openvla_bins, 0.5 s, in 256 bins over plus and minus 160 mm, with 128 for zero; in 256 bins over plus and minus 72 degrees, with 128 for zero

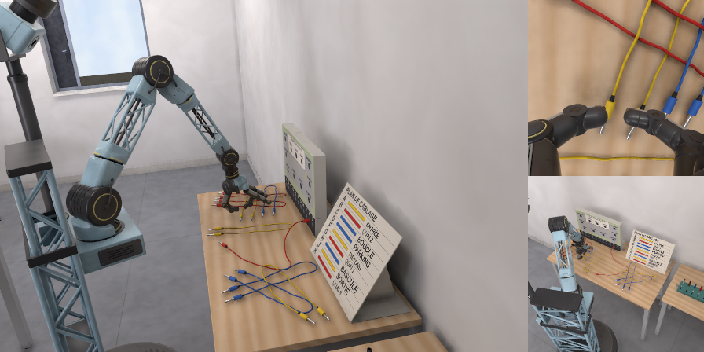R -102 150 1945, 19 85 49, 95 -28 12, 18, tips 0 -22 158, 30 125 157, 0 20 160, -30 125 157. Base. Camera 888, -7 -93 -37

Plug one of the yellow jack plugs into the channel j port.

129 150 136 128 132 129 32 128 128 128 128 128 128 128 128 128 128 128 128 128 128 128
